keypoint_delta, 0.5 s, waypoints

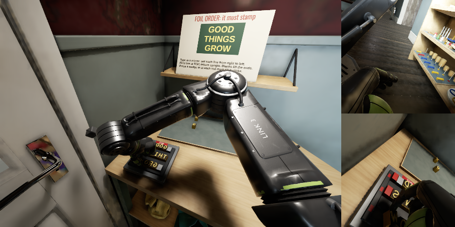R -109 401 336, 0 100 0, 37 0 93, 7, tips 14 32 123, 27 62 125, 6 45 63, -10 43 56, -22 42 51. L -305 897 -331, -18 56 -81, -96 7 26, 96, tips 15 12 123, 21 -106 124, 4 -106 125, -13 -107 122, -28 -104 102. Base. Head -26 31. Camera 1298, 0 51 86, 100 0 0

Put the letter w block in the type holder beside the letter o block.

R502505498505500507500500494t509531486i496468482m500500501r500498502l501499501 L501499500499500500500502500 B500500500
